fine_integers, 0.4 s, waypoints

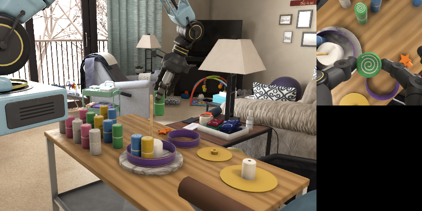R 682 -5 233, -22 34 -91, 85 53 0, 38, tips 0 -33 176, 30 94 177, 0 28 178, -30 96 176. Camera -226 -736 473, 75 61 -24, 64 -77 1
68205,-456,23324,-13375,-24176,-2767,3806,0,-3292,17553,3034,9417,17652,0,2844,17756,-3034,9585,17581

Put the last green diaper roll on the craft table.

69718,16194,23531,-13380,-24180,-2831,2325,0,-2317,17311,3034,9408,17659,0,1439,17355,-3034,9562,17591
